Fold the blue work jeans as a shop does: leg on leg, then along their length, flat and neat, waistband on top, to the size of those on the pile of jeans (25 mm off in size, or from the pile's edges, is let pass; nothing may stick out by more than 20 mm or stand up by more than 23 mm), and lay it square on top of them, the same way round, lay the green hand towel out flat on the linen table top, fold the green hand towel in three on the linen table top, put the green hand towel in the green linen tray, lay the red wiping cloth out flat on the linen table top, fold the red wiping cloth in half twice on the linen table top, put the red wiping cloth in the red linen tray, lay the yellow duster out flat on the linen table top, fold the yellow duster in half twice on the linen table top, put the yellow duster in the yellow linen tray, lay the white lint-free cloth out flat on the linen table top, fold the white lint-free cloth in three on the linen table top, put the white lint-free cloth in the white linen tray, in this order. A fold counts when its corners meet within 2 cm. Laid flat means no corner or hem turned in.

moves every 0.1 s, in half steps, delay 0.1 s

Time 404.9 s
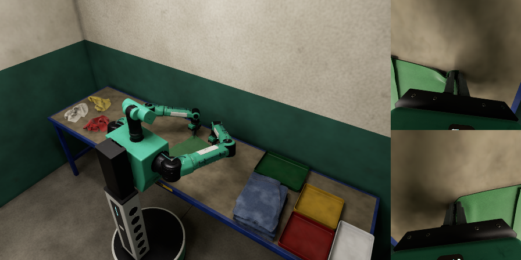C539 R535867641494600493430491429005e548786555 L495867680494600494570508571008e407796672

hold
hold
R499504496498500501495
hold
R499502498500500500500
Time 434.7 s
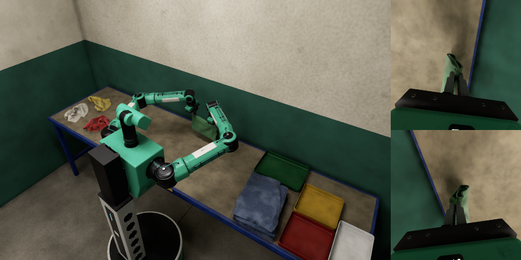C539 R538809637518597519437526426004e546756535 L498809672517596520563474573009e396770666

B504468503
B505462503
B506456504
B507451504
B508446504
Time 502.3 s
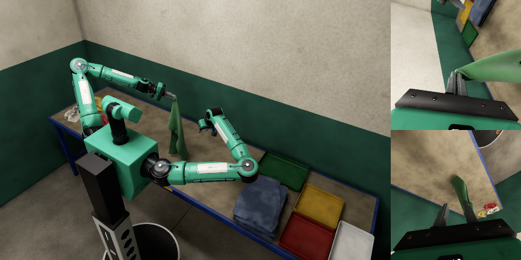C539 R509760566471587541411491456036e558732459 L465734622591541503458591508002e330676606

L504488509534504496500
L504488509535504498500
L505490507533502499500e502516513
L505488507534502501500e502514511
L503488508534504503500e505508507
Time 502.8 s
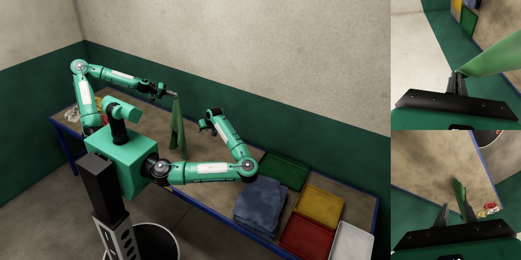C539 R509760566471587541411491456036e558732459 L467732624592537513460584537002e329679609

L503488508534504503500e507502507
L503488505534502503500e507504507
L503488505535502505500e507504507
L502490506535502508500e510496500
L501490504533504509500e514486493
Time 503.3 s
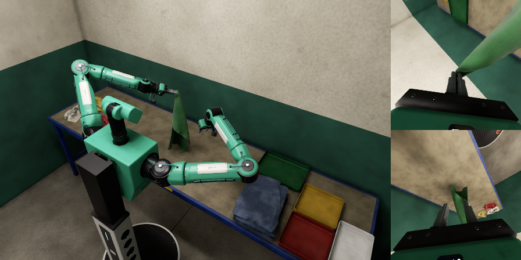C539 R509760566471587541411491456036e558732459 L469729627591536522458566562002e330681610

L501490504531504510500e515484490
L501488504532504512500e515484490
L501488504532504512500e515482487
L499490503531504513500e516480484
L499490503530504516500e518476480
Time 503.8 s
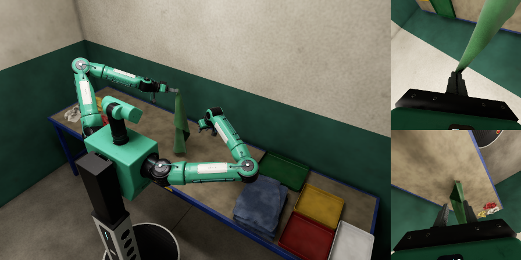C539 R509760566471587541411491456036e558732459 L470727628588537530456540580002e333676607

L499490503529506517500e519472475
L498488504529506517500e520470472
L497490502529506517500e520470469
L496490501527508518500e524468464
L497490499525510519500e527464457
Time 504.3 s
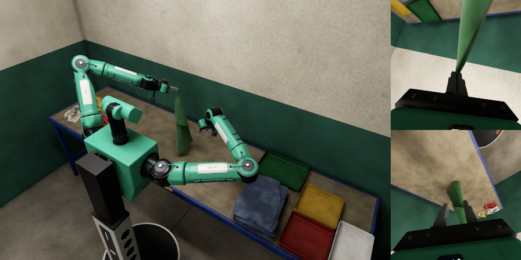C539 R509760566471587541411491456036e558732459 L470725630584542535456513589002e337669600

L497490499526512521500e529462454
L494490499526512521500e523472463
L494490499525512519500e514484478
L493492500524512520500e511492488
L493490500524514520500e504500502
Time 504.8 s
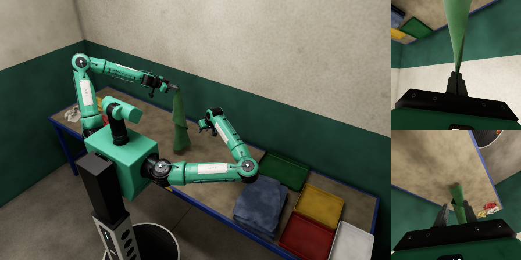C539 R509760566471587541411491456036e558732459 L469723630579549537468481593002e341661589

L494492499521516520500e493514522
L494496499512512514500
hold
hold
hold
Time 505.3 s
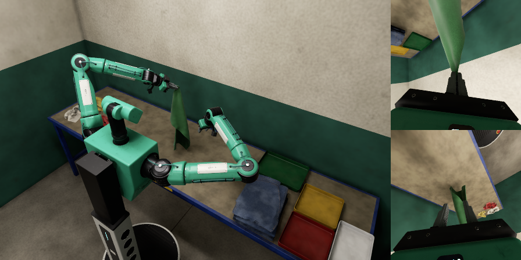C539 R509760567471587541411491456036e558732459 L469722630576554536479468592002e340663592

hold
hold
L496496498508508509500e497516524
L493494497517514518500e487534545
L492492498519518521500e484544555
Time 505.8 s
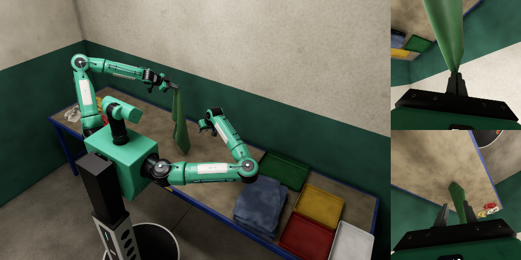C539 R509760566471587541411492456036e558732459 L469722629575556536484463591002e339664593

L492492498518520519500e487544552
L491492497518522519500e491544550
L491492494518524519500e494542548
L491492494515524519500e499540544
L489492495515524519500e503536537
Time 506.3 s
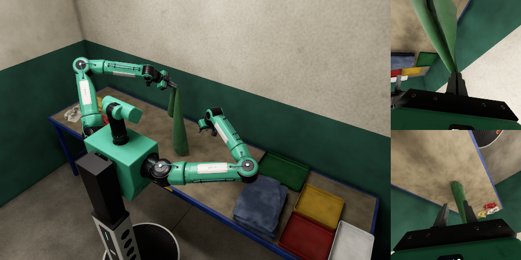C539 R509760566471587541411492456036e558732459 L467720629571563532507448585002e336675606

L489492495515524519500e505528528
L491492494514526517500e505520518
L493494493513528515500
L490494492513528515500
L488494494513528515500
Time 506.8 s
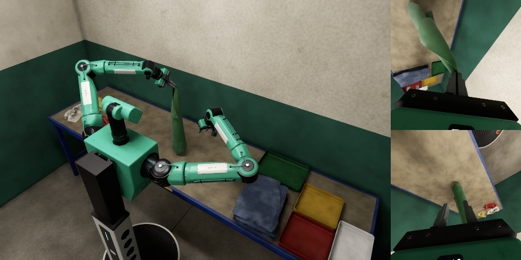C539 R509760566471587541411491456036e558732459 L465719628566571525536441573002e336682613

L488494494512528514500
L488494494512528514500
L488494494512528514500e508508509
L490494492511530512500e508508509
L489494491510532510500
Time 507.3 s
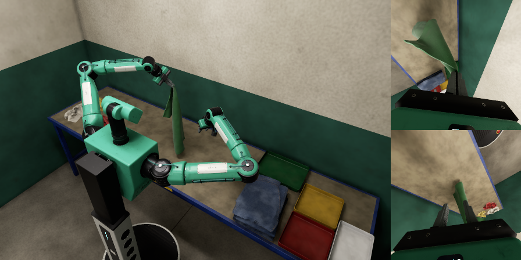C539 R509760566471587541411492456036e558732459 L463717627561578515563441551002e336685616

L487494492508532509500
L487496492508532509500
L489496491510532510500
L489494491510530510500e512506506
L489496491507532507500e508508509
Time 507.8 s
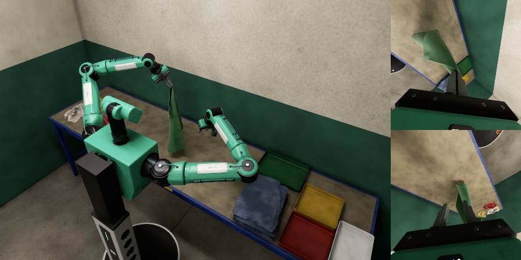C539 R509760567471587541411491456036e558732459 L460716625556582505579444524002e337689619

L488494489508534504500
L486496490508534504500
L485496493508532504500
L487494492505532504500
L488496489505532504500e510510508
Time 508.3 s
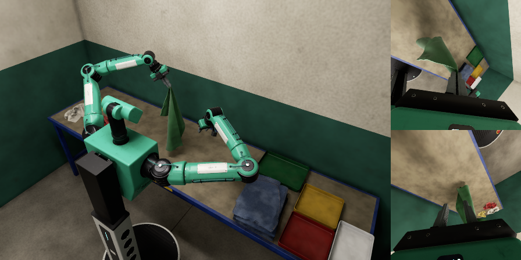C539 R509760566471587541411491456036e558732459 L457716623552585494585448495002e339692622

L489496491505526504500
L491496494506520501500
L492496496
hold
hold
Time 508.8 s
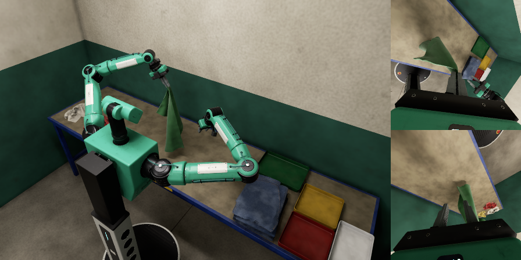C539 R509760566471587541411491456036e558732459 L456715621549586488584450478002e340694623

hold
hold
hold
hold
hold
